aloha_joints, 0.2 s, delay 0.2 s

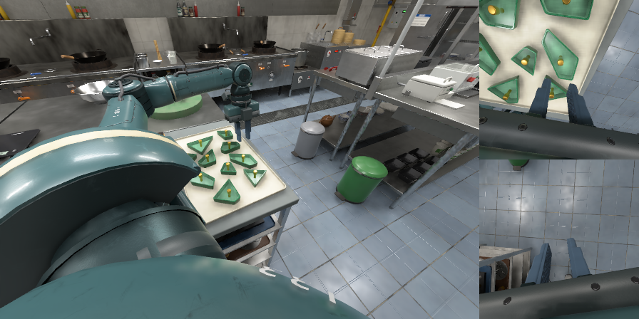R joints 108 55 -100 119 -100 79 -115, 477 -212 1018, 42 0 -91, 0 -100 0, 25. L joints 84 78 -81 91 97 -93 90, 425 451 954, -2 -14 -99, 97 -24 1, 25. Torso joints 371. Base. Head 50 42. Camera 83 64 1305, 48 57 -67, 77 -64 0
[1.473, 1.360, -1.410, 1.589, 1.696, -1.627, 1.565, 0.23, 1.892, 0.955, -1.737, 2.069, -1.748, 1.377, -2.006, 0.23, 0.371, 0.000, 0.000, 0.000, 0.874, 0.732]

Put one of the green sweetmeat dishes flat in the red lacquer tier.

[1.348, 1.355, -1.453, 1.574, 1.668, -1.465, 1.534, 0.23, 1.892, 0.956, -1.737, 2.069, -1.748, 1.376, -2.007, 0.23, 0.371, 0.000, 0.000, 0.000, 0.874, 0.732]
